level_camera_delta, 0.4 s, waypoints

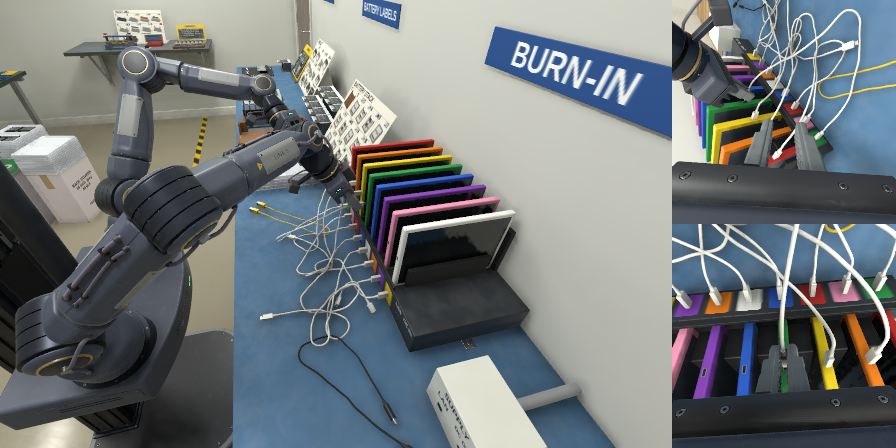R 57 459 633, 56 82 14, -24 0 97, 6. L -85 408 776, 52 61 -59, -40 79 47, 24. Base. Camera 607, 1 64 77, 100 -1 0

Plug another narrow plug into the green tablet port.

R503499500500500500497 L500500500 B500500500
